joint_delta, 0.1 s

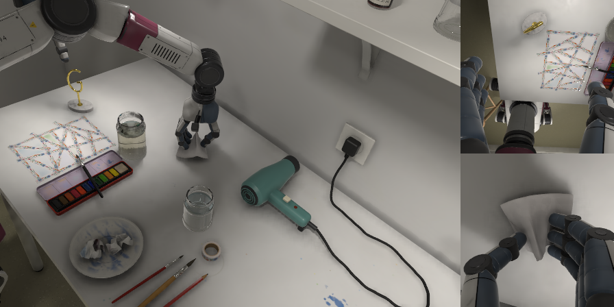R joints 135 -3 -39 59 -135 66 12, 740 -385 768, -4 4 -100, -66 75 6, 26, tips 0 -23 145, 23 23 147, 0 21 147, -23 20 147. L joints 147 7 84 94 120 86 -6, 527 -57 976, 0 0 -100, 0 -100 0, 126, tips 0 76 145, 23 -74 147, 0 -74 147, -23 -74 147. Torso joints 69. Camera 173 -947 1481, 58 45 -68, 69 -71 13

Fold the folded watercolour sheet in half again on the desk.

R498500500500500498500496t500503500i500498499m500498500r500498500 L499500500499500500499500
